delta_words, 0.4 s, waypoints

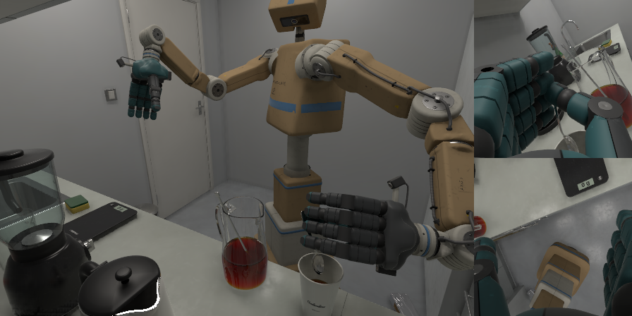R -329 134 952, -8 93 -36, -56 26 79, 156, tips 0 -96 181, 43 93 184, 14 93 184, -14 93 184, -43 93 184. L 147 297 446, -97 -13 20, 11 52 85, 0, tips 0 1 173, 43 -10 182, 14 -10 182, -14 -10 182, -43 -9 182. Camera 527, -1 33 94, 100 4 0

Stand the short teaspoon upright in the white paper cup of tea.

R right 0 L right 9 down 49 away 20 tipnear 9 ccw 4t500481487i500513494m500513494r500513494l500513494
